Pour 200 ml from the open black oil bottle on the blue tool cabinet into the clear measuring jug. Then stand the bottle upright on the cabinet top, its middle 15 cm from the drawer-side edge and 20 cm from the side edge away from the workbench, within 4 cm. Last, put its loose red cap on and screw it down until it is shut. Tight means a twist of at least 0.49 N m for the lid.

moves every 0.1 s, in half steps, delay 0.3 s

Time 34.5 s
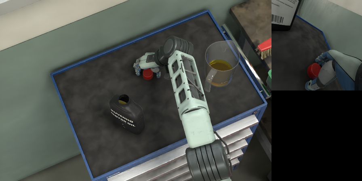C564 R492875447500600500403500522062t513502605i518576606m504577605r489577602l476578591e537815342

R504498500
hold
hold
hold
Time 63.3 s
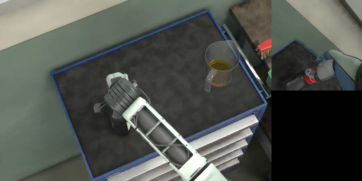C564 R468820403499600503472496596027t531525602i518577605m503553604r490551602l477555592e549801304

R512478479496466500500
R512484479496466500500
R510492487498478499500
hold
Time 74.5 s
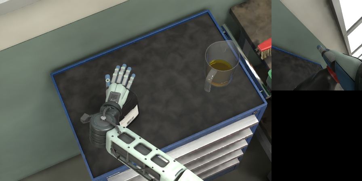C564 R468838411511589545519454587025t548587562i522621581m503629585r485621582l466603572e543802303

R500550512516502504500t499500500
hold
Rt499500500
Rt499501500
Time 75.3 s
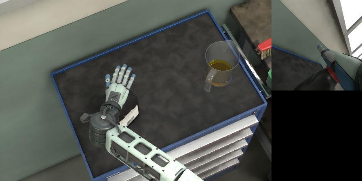C564 R468838411511589544520455587025t547587562i522621581m503629585r485621582l466603572e542802303

hold
Rt499500500
R499550513517502503500t498501500
R498548515519502504500t499501500
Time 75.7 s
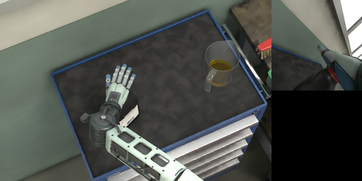C564 R468838411511589544519455587025t546588562i522621581m503629585r485621582l466603572e542802303

R503548515519512504500
R507548516519528504500t501499500
R510550515517538503500t501499500
R511550513517538503500
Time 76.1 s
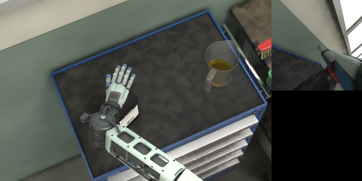C564 R468838411511589545520454586024t545588562i522621581m503629585r485621582l466603572e542802303

R506550513517530503500
Rt502499500
Rt503499500
R498550508518506501500
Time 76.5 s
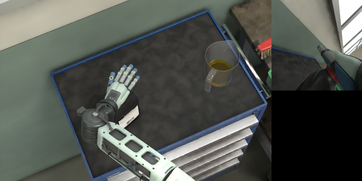C564 R471838412521589541537454580025t546587562i522621581m503629585r485621582l466603572e535804305

Rt502499500
Rt499501500
hold
R498542508
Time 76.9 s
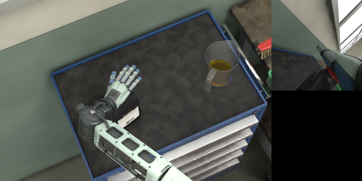C564 R471838412523589540542454578026t549586562i522621581m503629585r485621582l466603572e533805306

R501532507514504499500t495502500
R501520503512504500500
R502504501511504501500t495501501
R503488499509504500500
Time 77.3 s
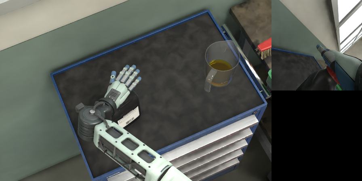C564 R471838412523589540543454578026t550586562i522621581m503629585r485621582l466603572e533805306

R501470498t497501500
R502454497506502501500t498501500
R504446498503500502500t502500500
R505462499t503499500
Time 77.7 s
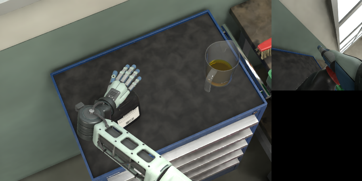C564 R471837412523589540544454577025t545588563i522621581m503629585r485621582l466603572e532805306

R503482499t501500500
hold
Rt501500500
hold
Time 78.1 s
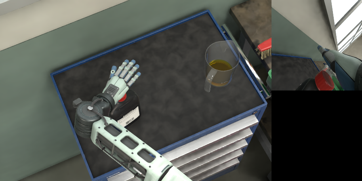C564 R471828412523588541544453576025t546588563i522621581m503629585r485621582l466603572e533805306

R505486496
R509470492
R520456481500492500500t499501500
R529448468500484500500
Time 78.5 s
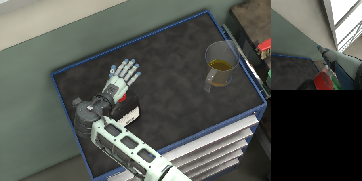C564 R471828412523588542544452576025t547587563i522621581m503629585r485621582l466603572e532805306

R539452460500474500500
R541466457500466500500
R545474454500464500500
R545478454500464500500
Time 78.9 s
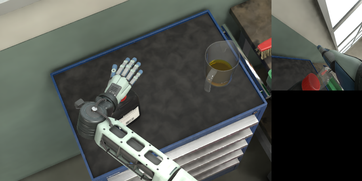C564 R474820409521588543540452578025t546587563i522621581m503629585r485621582l466603572e539803303

R542478455500464500500
R544478456500464500500
R538480462499468502500
R531482469499474502500
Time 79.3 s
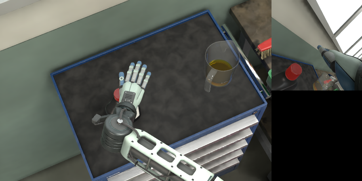C564 R482814399510588547518452586025t546588562i522621581m503629585r485621582l466603572e563798297

R522488478500480500500
R515492486500488500500
R508496493
hold
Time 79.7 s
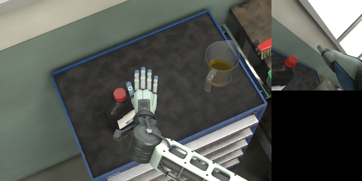C564 R490810391498588548498452588025t546588562i522621581m503629585r485621582l466603572e583799294

hold
hold
hold
hold
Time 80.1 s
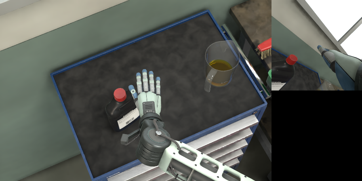C564 R491810390496588548493452587025t546588562i522621581m503629585r485621582l466603572e588799293

hold
hold
hold
hold
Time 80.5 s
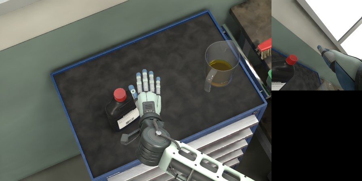C564 R491810390496588548493452587025t546588562i522621581m503629585r485621582l466603572e588799293

hold
hold
hold
hold
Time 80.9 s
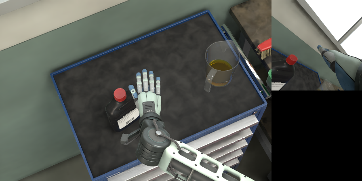C564 R491810390496588548493452587025t546588562i522621581m503629585r485621582l466603572e588799293

hold
hold
hold
hold
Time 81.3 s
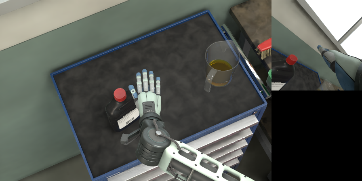C564 R491810390496588548493452587025t546588562i522621581m503629585r485621582l466603572e588799293

done
